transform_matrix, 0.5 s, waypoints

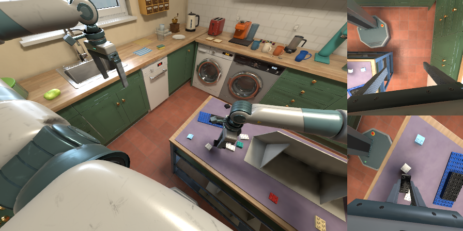R 493 -33 947, -1 -1 -100, 97 25 -1, 30. L 400 544 1204, 0 0 -100, 0 100 0, 128. Base. Camera 120 42 1536, 54 32 -78, 51 -86 0
right matrix: -0.246 0.969 -0.011 0.493 0.969 0.246 -0.008 -0.033 -0.005 -0.013 -1.000 0.947; gripper: 0.030
left matrix: -1.000 -0.001 -0.002 0.400 -0.001 1.000 -0.001 0.544 0.002 -0.001 -1.000 1.204; gripper: 0.128
base: 0.000 0.000 0.000

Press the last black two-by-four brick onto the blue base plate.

right matrix: -0.186 0.982 -0.005 0.655 0.982 0.186 0.001 0.101 0.002 -0.005 -1.000 0.943; gripper: 0.001
left matrix: -1.000 -0.001 -0.002 0.400 -0.001 1.000 -0.001 0.543 0.002 -0.001 -1.000 1.204
